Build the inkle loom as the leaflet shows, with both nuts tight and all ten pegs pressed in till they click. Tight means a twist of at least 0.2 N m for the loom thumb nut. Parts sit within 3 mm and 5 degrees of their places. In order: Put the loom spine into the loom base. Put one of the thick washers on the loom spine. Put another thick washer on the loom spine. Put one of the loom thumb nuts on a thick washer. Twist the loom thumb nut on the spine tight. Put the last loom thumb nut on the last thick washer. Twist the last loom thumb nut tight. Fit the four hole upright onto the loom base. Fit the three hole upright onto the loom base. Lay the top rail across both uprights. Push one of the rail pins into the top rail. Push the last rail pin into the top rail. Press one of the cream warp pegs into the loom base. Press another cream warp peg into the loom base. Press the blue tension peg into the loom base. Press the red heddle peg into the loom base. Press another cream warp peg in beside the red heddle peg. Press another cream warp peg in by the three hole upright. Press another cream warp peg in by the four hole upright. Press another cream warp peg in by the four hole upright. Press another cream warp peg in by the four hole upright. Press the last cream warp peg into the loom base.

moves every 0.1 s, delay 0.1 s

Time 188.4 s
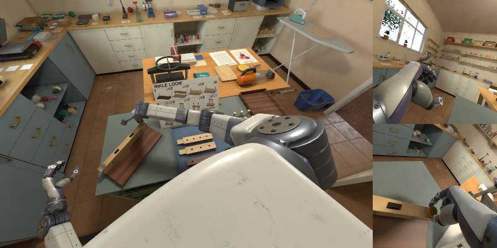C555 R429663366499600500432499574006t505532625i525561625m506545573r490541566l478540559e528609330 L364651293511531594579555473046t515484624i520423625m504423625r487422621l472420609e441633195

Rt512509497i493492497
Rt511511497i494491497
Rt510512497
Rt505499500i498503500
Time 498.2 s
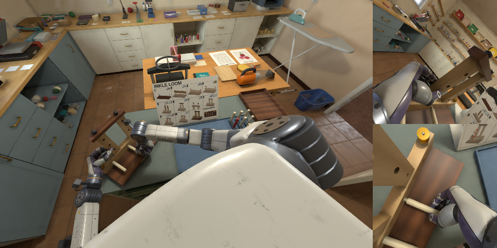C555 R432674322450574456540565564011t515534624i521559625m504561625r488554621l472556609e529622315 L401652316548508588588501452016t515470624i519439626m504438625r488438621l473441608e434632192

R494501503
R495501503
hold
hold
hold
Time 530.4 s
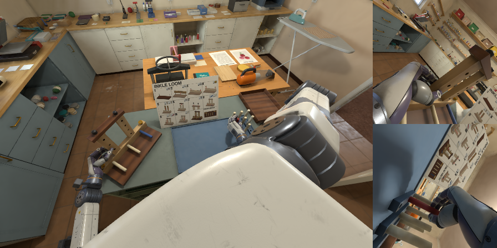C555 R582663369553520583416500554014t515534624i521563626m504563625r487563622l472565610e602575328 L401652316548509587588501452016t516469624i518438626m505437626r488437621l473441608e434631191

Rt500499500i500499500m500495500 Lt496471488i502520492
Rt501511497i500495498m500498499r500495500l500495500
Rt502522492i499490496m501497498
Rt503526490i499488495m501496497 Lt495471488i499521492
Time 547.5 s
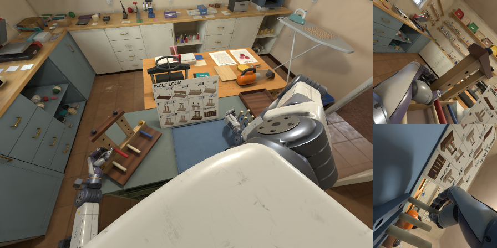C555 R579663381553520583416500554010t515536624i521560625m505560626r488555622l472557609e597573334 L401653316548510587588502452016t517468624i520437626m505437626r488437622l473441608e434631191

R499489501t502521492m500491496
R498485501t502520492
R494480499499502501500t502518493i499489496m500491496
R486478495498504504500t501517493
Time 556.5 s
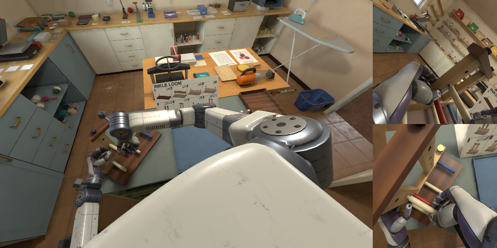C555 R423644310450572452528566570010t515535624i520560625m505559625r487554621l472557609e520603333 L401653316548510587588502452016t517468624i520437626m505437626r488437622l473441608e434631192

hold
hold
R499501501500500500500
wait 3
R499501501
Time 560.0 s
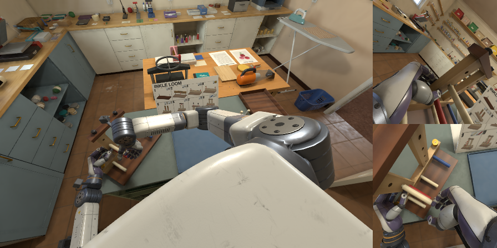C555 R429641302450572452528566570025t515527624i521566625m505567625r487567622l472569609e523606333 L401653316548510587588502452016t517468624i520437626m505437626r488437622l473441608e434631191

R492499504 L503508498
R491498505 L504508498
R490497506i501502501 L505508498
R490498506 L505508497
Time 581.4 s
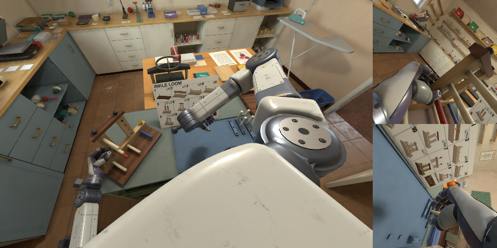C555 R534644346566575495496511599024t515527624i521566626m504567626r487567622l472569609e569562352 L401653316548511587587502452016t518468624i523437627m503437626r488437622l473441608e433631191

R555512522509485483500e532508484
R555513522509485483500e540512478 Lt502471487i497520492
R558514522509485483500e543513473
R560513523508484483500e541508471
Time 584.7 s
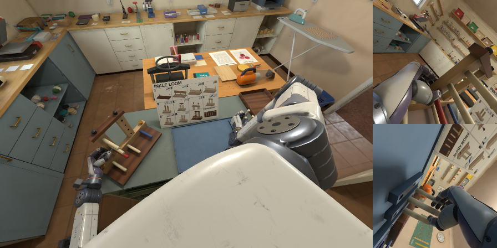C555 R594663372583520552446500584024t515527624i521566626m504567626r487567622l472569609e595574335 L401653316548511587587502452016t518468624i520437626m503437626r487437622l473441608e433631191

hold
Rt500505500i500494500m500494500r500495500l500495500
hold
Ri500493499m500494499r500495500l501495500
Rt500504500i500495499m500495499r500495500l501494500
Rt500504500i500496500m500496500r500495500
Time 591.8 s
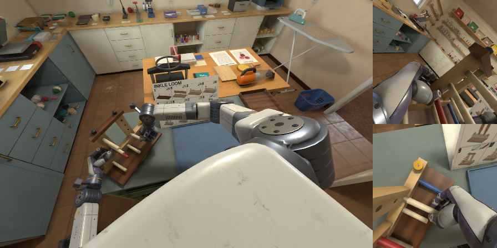C555 R439661336449570450532569565010t514534624i521559625m504559625r487554622l472556609e538602339 L401653316548511587587502452016t518468624i521437626m505437626r488437622l473441608e433631191

Rt503517494
Rt503518494i499490497
Rm501493497
hold
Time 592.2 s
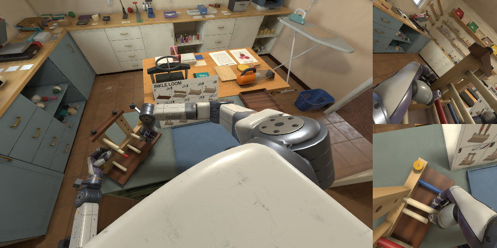C555 R439661336449570450532569565010t514534624i521559625m503559625r487554622l472556609e538602339 L401653316548511587587502452016t518468624i521437626m505437626r488437622l473441608e433631191

R499500500
R500500500
R501501500500501499500t503517494
R501501501
R501501501499501499500
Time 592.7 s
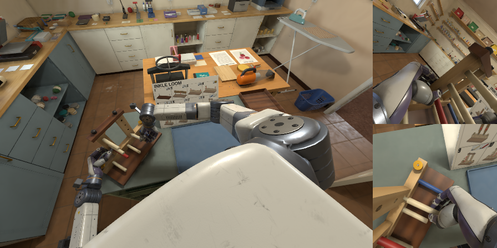C555 R439661335449570450532569565010t514534624i521559625m504559625r487554622l472556609e538602338 L401653316548511587587502452016t518468624i521437626m505437626r488437622l473441608e433631191

R500501502t502516495i500490497m500494498
Lt503469485
hold
hold
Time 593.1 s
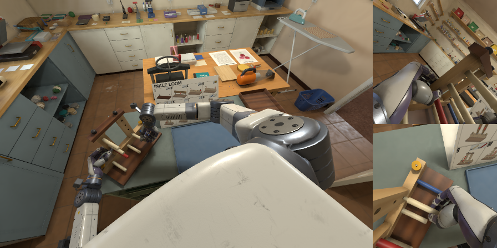C555 R440661336449570450533569564010t515534624i521559626m504559625r487554622l472556609e538602338 L401653316548511587587502452016t518468624i521437626m505437626r488437622l473441608e433631191

Rt501514495i499491496
Rt501513496i499492497m500495497
R500500500t501512496
R501500500t501513496
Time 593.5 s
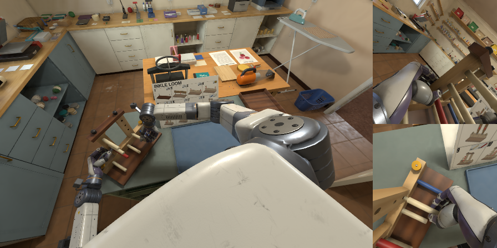C555 R440661336449570450533569564010t515533624i521559625m503558625r487554622l472556609e538602338 L401653316548511587587502452016t519468624i521437626m505437626r488437622l473441608e433631191

R501500500501501501500t502515495i500491497m501495498
R500500500501502501500t502516495
R499500500501502501500t502517495i500489497m501494498r500499500l500499500
hold
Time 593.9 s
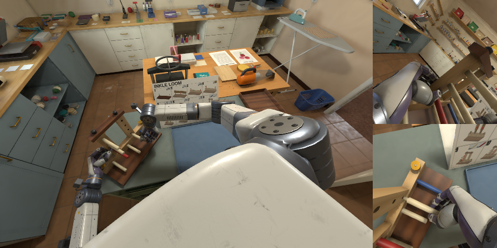C555 R440661335447570452534569564010t515533624i521559626m504559625r487554622l472556609e539602338 L401653316548511587587502452016t519468624i521437626m505437626r488437622l473441608e433631191

R499500501500500501500i499489496m500493497
hold
Rt501514495i499491496m500494497
Rt501513496i500492497m500495498
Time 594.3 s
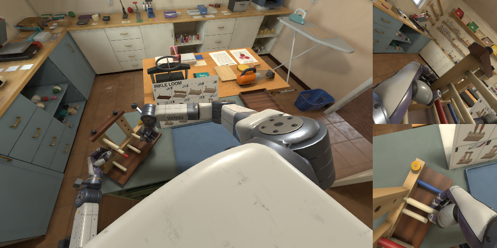C555 R440661335446570452533569564010t515533624i521559626m504558625r487553622l472555609e540603338 L401653316548511587587502452016t519468624i521437626m505437626r488437622l473441608e433631191

hold
R499501502
Rt501514496m501495498
R498501502
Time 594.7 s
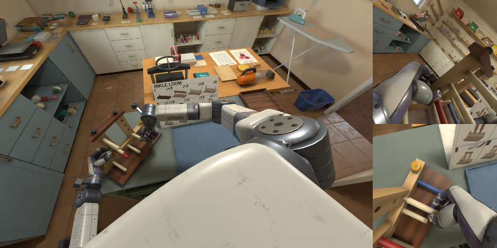C555 R440661336446570452533569564010t515533624i522559625m503558625r487553622l472555609e540603338 L401653316548511587587502452016t519468624i521437626m505437626r488437622l473441608e433631191

hold
R497501502
R496501503
hold
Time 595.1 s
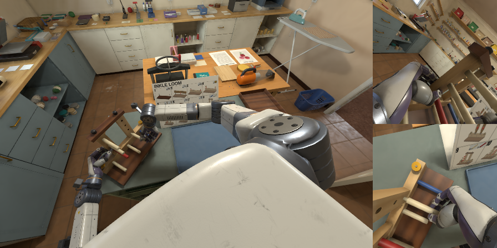C555 R439661336446570452533569564010t515533624i522559625m504559625r487553622l472555609e539603338 L401653316548511587587502452016t519468624i521437626m505437626r488437622l473441608e433631191

hold
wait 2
R497501501 L501508500
R495501501500501500500
R494501502
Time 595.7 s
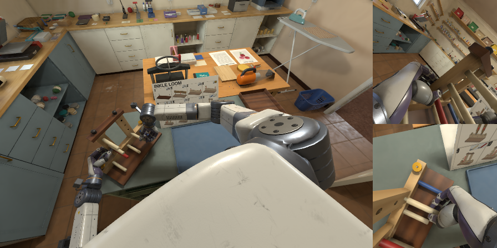C555 R439661336446570452533569564010t515533624i522559625m504559625r487553622l472555609e539603338 L401653316548511587587502452016t519468624i521437626m505437626r488437622l473441608e433631191

R494501503
Rt503513496
hold
hold
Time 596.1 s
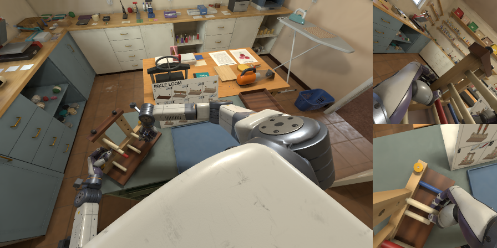C555 R437661337446570453534569564010t514533624i522558625m504559625r487553622l472555609e537603338 L401653316548511587587502452016t519468624i521437626m505437626r488437622l473441608e433631191

Rt501507498i499496499m500497499
Rt499500500i500499500m500500501
Rt500498500i500502500m500502500r500502500l500502500
Rt500496500i501504500m500504500r500505500l500505500
Rt501494499i500508499m500508499r500510500l500510500
Rt501495500r499517501
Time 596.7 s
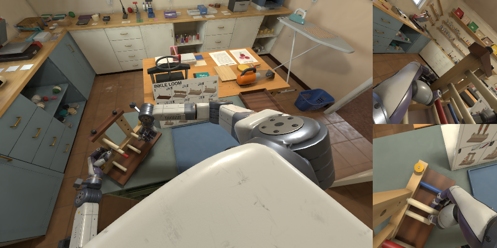C555 R437661337446570453534569564017t514530624i522562626m504562625r487556621l472558609e537603338 L401653316548511587587502452016t519468624i521437626m505437626r488437622l473441608e433631191

Rt501498500i499504500m500504500r500515500l500508500
R499501501r501508499l500506500
R502501499r501500499
R508500496r500497500
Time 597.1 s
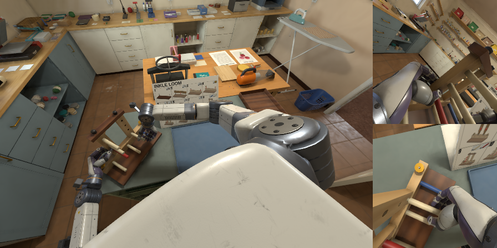C555 R437661337446570453534569564025t515527624i521567625m504567625r488571621l472568609e537603338 L401653316548511587587502452016t519468624i521437626m505437626r488437622l473441608e433631191

R515500492
R519501489e521499501 Li499518494m500508497
R518500488r500499500e519498501
R511497489500500500500
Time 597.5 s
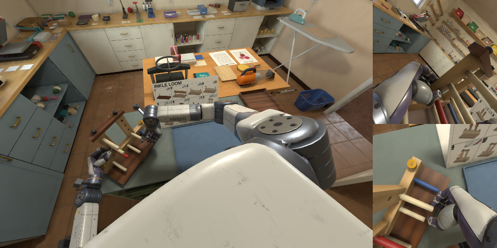C555 R443661333446570453534569564025t515527624i521567625m504567625r487568621l472569609e542603338 L401653316548511587587502452016t519468624i521437626m505437626r488437622l473441608e433631191

R503494490
R497494492
R496495495
hold
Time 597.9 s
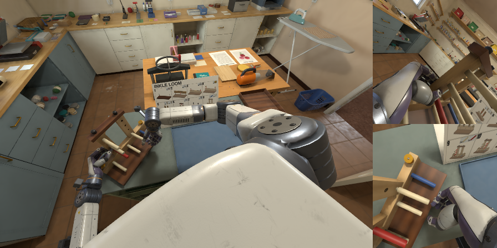C555 R445659329446570453534569564025t515527624i521567625m504567625r487567621l472569609e545603338 L401653316548511587587502452016t519468623i521437627m504437626r488437622l473441608e433631191

hold
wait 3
R498500501
hold
hold
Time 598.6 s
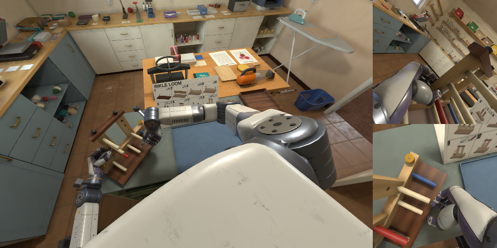C555 R445658329446570453534569564025t515527624i521567625m504567625r487567621l472569609e545603338 L401653316548511587587502452016t519468623i521437627m504437626r488437622l473441608e433631191

hold
R498503501
R498505502
R497506502
R496504503
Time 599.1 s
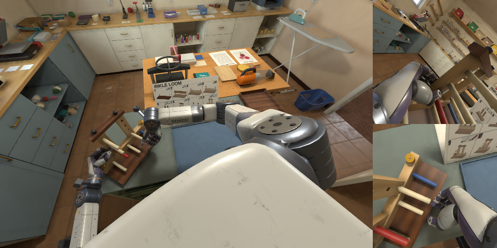C555 R444659329446570453534569564025t515527624i521567625m504567625r487567621l472569609e544603338 L401653316548511587587502452016t519468623i521437627m504437626r488437622l473441608e433631191

R494502504
R493499504
R492498504 L501509499
R491497504 L502509499
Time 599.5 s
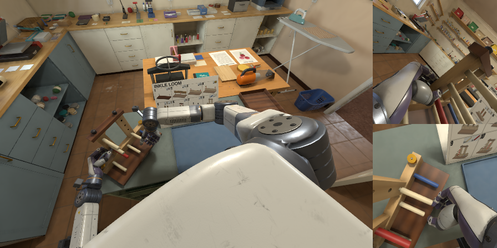C555 R442659330446570453534569564025t515527624i520567625m504567625r487567621l472569609e543603338 L401653316548511587588502452016t519468623i521437627m504437626r488437622l473441608e433631191

R490497505 L503509499
R490497506 L503509499
R489497506 L504509499t500472489i499522492m500510496r500506498
R490497506 L505509498
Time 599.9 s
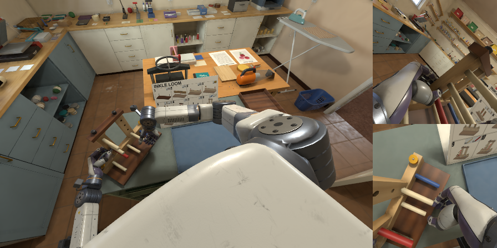C555 R441659330447570453534569563025t515527624i519567625m504567625r487567621l472569609e540603338 L401653316548511587587503452016t519467623i521436627m504436626r488437622l473441608e433631191

R492498505
Ri503499500
R494498504
hold
Ri503500500
R496498503i504500500 L504509499
R500497501 L503509499
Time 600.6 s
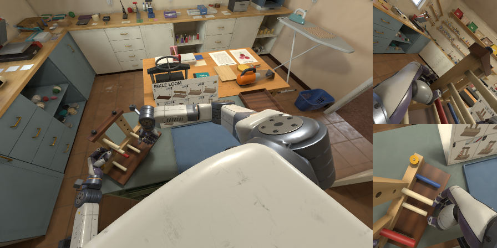C555 R440659330447570453535569563025t515527624i519566625m504567625r487567621l472569609e539603338 L401653316548511587587503452016t518467624i521436627m504436626r487437622l473441608e434631191

R508497499501499501500i504499500 L502509500
R518498499502497499500 L501509500
R532499503504493494500e521489508
R545500513508488487500i498500500 L501509499
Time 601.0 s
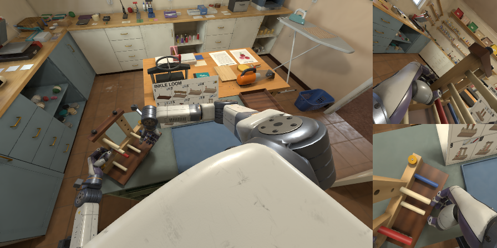C555 R442657330447570453534569564025t515527624i523567625m504567625r487567621l472569609e543602338 L401653316548511587587503452016t518468624i521437627m504437626r487437622l473441608e434631191

R553499522510483483500
R558498524511481480500
R559498523511481479500
R558498524511480479500i499500500e522477510
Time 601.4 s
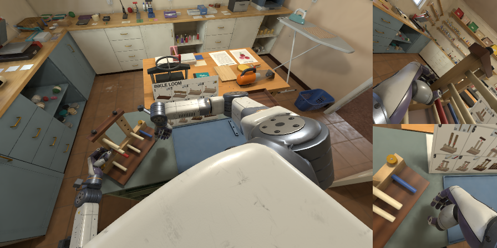C555 R465657336473585455532552579025t515527624i522566625m504567625r487567621l472569609e553595343 L401653316548511587588502452016t518468624i521437627m504437626r487438622l473441608e433631191

R557498524511480479500e521478508
R556498523512480479500e522479506
R556499521512481480500e523482503
R557500521511481480500e525484500
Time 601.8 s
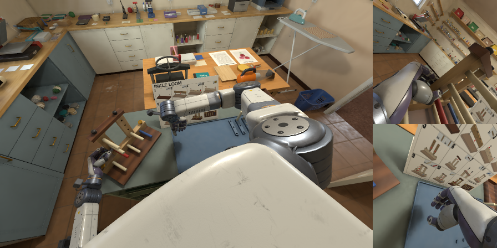C555 R490657346510594467519530593025t515527624i521566625m504567625r487567621l472569609e562586346 L401653316548511587588502452016t518468624i521437627m504437626r487438622l473441608e433631191

R559501522511481479500e527484498
R560501522511481479500e528484496
R559501522512481480500e529485494
R560500521512481480500e530485492
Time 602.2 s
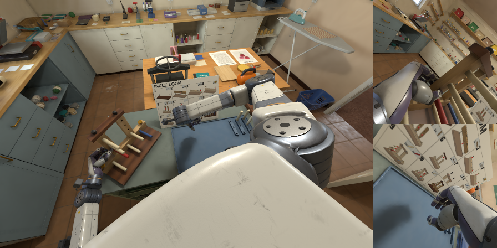C555 R515656356541590489499512599025t515527624i521566625m504567625r487567621l472569609e572580346 L401653316548511587588502452016t518468624i521437627m504437626r487438622l473441608e433631191

R559500521512481480500e530485490
R559500522511480479500e530485488
R558501521511480479500e530485487
R560502521512481480500
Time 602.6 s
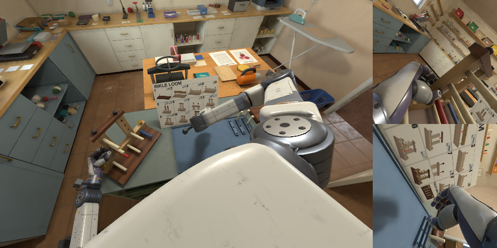C555 R540656365564575518474499597025t515527624i521566625m504567625r487567621l472569609e585573342 L401653316548511587588502452016t518468624i521437627m504437626r487438622l473441608e433631191

R561502521512481480500
R561502521512481480500
R562501521512480480500
R562501520511480480500
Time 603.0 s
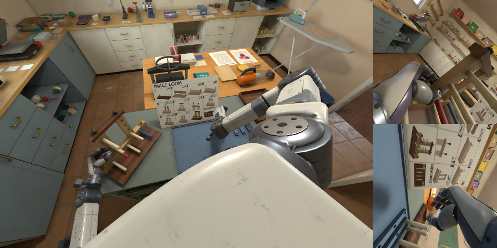C555 R562655374573553543452495587025t515527624i521566625m504567625r487567621l472569609e596568336 L401653316548511587588502452016t518468624i521437627m504437626r487438622l473441608e433631191

R556500518510483482500
R544501515508487486500
R526501511505491491500
R511501505
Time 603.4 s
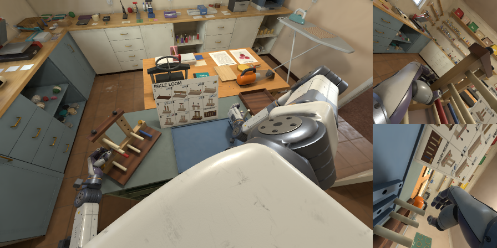C555 R587654383568524569429499570025t515527624i521566625m504567625r487567621l472569609e602564331 L401653316548511587588502452016t518468624i521437627m504437626r487438622l473441608e433631191

hold
hold
hold
R499503502
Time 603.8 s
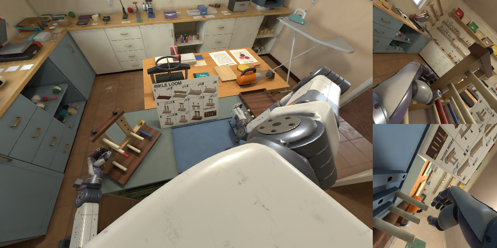C555 R590654384566520572426501568025t515527624i521566625m504567625r487567621l472569609e603564331 L401653316548511587588502452016t518468624i521437627m504437626r487438622l473441608e433631191

R500507502
R500513502e491510506
R501516501e489513507
R500516502
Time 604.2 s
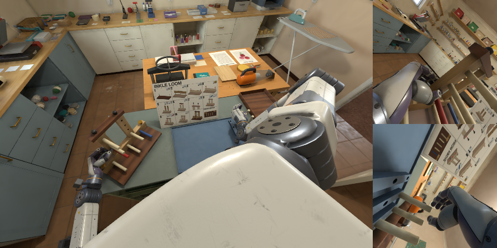C555 R591658384566520572426500568025t515527624i521566625m504567625r487567621l472569609e601566332 L401653316548511587588502452016t518468624i521437627m504437626r487438622l473441608e433631191

R500515501500500500500
R499511501
R500508500
R500504501
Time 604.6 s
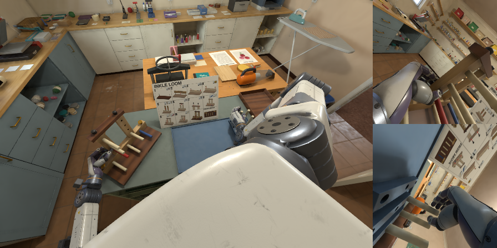C555 R591662384566520572426500568025t515527624i521566625m504567625r487567621l472569609e598571333 L401653316548511587588502452016t518468624i521437627m504437626r487438622l473441608e433631191

hold
hold
Rt500505500i500495500m500494500r500494500l500495500
Ri500491500m500490500r500490500
Rt500505500i500496500m500495500r500495500l500495500
